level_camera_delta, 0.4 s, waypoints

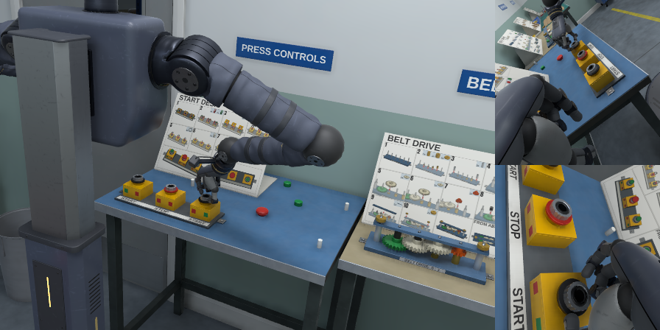R -73 641 1273, 1 100 0, -51 0 86, 30, tips 16 16 107, 16 78 107, 7 44 74, -10 40 66, -21 39 59. L -525 529 1529, 22 97 -13, -83 26 49, 19, tips 15 -23 125, 15 -70 125, 6 -43 74, -10 -41 66, -22 -39 59. Camera 700, 3 38 93, 100 -8 0

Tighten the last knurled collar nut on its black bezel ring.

R499501500500446501501t500500500i501500500m500500500r500500500l500500500 L500500500500500500501t500500500i500501500m500500500r500500499l500500499
